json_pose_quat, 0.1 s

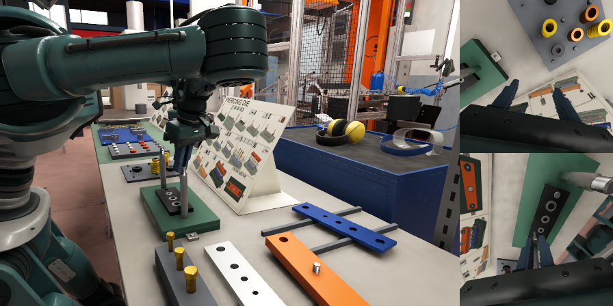R 331 -64 114, -14 25 -96, -86 -50 0, 12. L 405 140 112, 0 0 -100, 71 71 0, 67. Base. Camera 127 -758 337, 43 87 -25, 90 -44 1
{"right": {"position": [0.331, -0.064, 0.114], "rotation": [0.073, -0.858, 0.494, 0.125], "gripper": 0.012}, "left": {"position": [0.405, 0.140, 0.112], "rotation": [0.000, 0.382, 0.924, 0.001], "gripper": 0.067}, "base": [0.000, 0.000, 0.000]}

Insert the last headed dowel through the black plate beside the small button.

{"right": {"position": [0.312, -0.026, 0.106], "rotation": [0.075, -0.857, 0.494, 0.126], "gripper": 0.000}}
